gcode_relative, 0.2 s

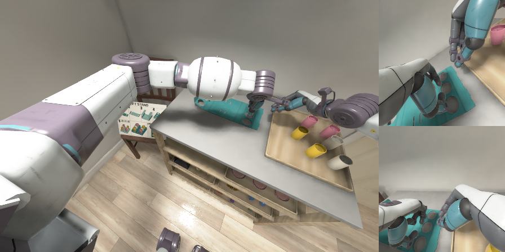R 782 -192 946, 9 63 -77, 99 -14 0, 0, tips 22 46 153, 25 70 155, 9 54 93. L 769 -96 892, 0 0 -100, -99 13 0, 10, tips 24 -36 133, 26 -80 135, 9 -54 93. Base. Head 22 52. Camera 209 28 1375, 57 23 -79, 38 -93 0

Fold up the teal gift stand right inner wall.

T2 G91 G1 X-2.0 Y0.8 Z-21.0 A0.0 B0.0 C0.0 S10.0
